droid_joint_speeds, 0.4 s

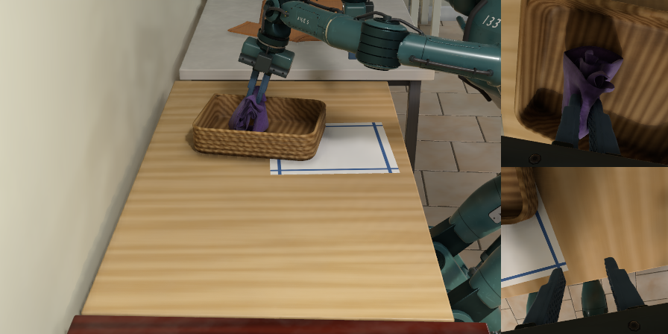R joints 103 48 -82 116 -74 102 -109, 382 -176 161, 0 0 -100, 0 -100 0, 46. L joints 100 3 -97 59 90 -78 -43, 606 -18 106, 30 -4 -95, -94 15 -30, 11. Torso joints 254. Base. Camera 507 1676 758, 6 -90 -44, -100 -6 -2

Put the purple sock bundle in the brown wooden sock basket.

[0.00, 0.00, 0.00, 0.00, 0.00, 0.00, 0.00, 0.58, -0.08, 0.00, -0.01, 0.00, -0.02, 0.01, 0.00, 0.92, 0.000, 0.000, 0.000, 0.000]
